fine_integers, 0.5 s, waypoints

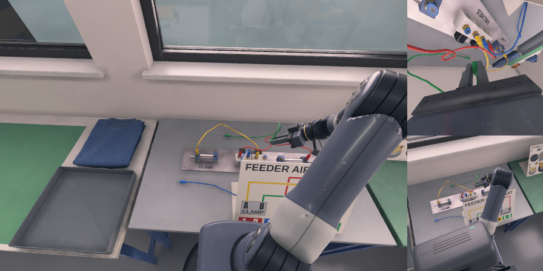R 503 -125 167, 21 67 -71, -86 48 20, 13. Base. Camera 17 157 781, 63 4 -78, 6 -100 0
50294,-12500,16714,-11763,21944,7163,1327,0,0,0

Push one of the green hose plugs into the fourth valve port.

47475,-12096,10394,-15800,19593,6038,0,1,-10,-2
